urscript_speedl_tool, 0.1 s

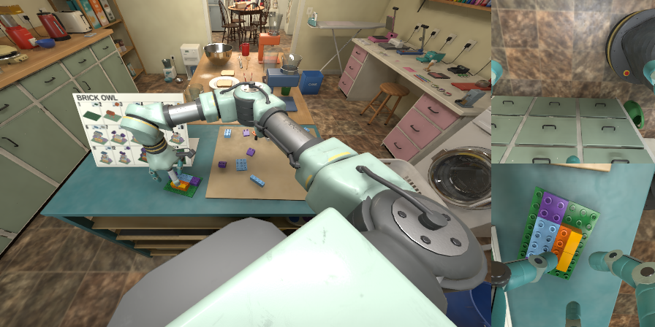R -255 485 340, 0 100 0, -42 0 -91, 57, tips 0 -26 146, 22 13 146, -50 29 153. L -538 340 -20, 0 100 0, 85 0 53, 142, tips 0 82 147, 71 -41 147, -71 -41 147. Base. Head -32 50. Camera 1435, 0 77 64, 100 0 0

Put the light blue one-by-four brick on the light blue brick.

speedl(in_tool([0.000, 0.000, 0.000, 0.00, 0.00, 0.00]), a=5) # right
rq_move(131) # right
set_thumb([0.000, 0.000, 0.000]) # right
set_index([0.000, 0.000, 0.000]) # right
set_middle([-0.049, 0.028, -0.016]) # right
speedl(in_tool([0.000, 0.000, 0.000, 0.00, 0.00, 0.00]), a=5) # left
rq_move(0) # left
set_thumb([0.000, 0.000, 0.000]) # left
set_index([0.000, 0.000, 0.000]) # left
set_middle([0.000, 0.000, 0.000]) # left
set_base([0.000, 0.000, 0.00])
set_head([0.00, 0.00])
